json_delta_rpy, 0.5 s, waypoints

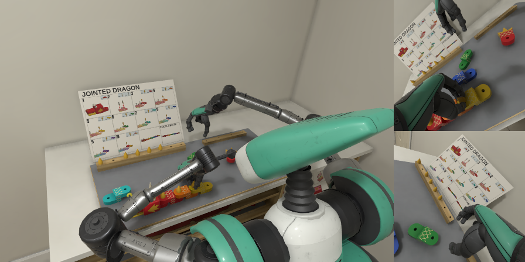R 700 -38 136, 0 2 -100, 87 50 1, 55, tips 15 12 124, 24 82 125, 6 82 126, -10 40 66, -22 39 59. L 495 76 57, 0 -3 -100, -100 -1 0, 8, tips 15 -34 124, 24 -57 125, 6 -58 125, -10 -43 56, -22 -42 51. Base. Camera -130 419 726, 75 -41 -53, -45 -89 6

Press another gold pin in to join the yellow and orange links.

{"right": {"position": {"x": 1.2, "y": 0.3, "z": -0.4}, "rotation": {"roll": 0.0, "pitch": 0.1, "yaw": 0.0}, "thumb": {"thumb_x": 0.1, "thumb_y": -0.6, "thumb_z": 0.3}, "index": {"index_x": 0.0, "index_y": -0.2, "index_z": 0.0}, "middle": {"middle_x": 0.0, "middle_y": -0.1, "middle_z": 0.0}, "ring": {"ring_x": -0.1, "ring_y": 0.1, "ring_z": -0.1}, "little": {"little_x": 0.2, "little_y": 0.5, "little_z": -0.4}}, "left": {"position": {"x": 0.1, "y": 0.8, "z": -2.9}, "rotation": {"roll": 0.2, "pitch": 0.4, "yaw": 0.0}, "grip": 0.16, "thumb": {"thumb_x": 0.1, "thumb_y": 4.3, "thumb_z": 0.1}, "index": {"index_x": 0.3, "index_y": -3.6, "index_z": -0.3}, "middle": {"middle_x": 0.0, "middle_y": -3.5, "middle_z": 0.0}, "ring": {"ring_x": -0.1, "ring_y": -0.3, "ring_z": -0.1}, "little": {"little_x": 0.4, "little_y": 0.0, "little_z": -0.1}}}
